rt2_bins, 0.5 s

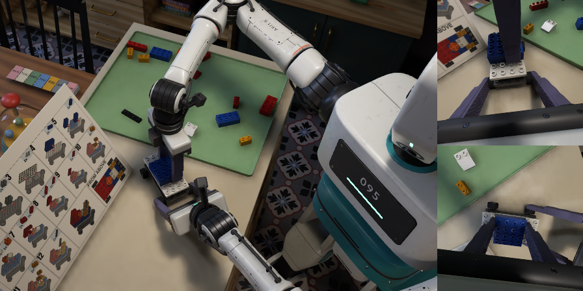R 358 -384 76, 1 1 -100, 2 100 1, 63. L 372 -331 20, -1 -77 -64, -100 1 0, 89. Base. Camera 658 230 1110, -34 -48 -81, -85 52 5

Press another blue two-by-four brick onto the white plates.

0 128 128 128 128 129 128 97 128 128 128 128 128 128 96 128 128 128
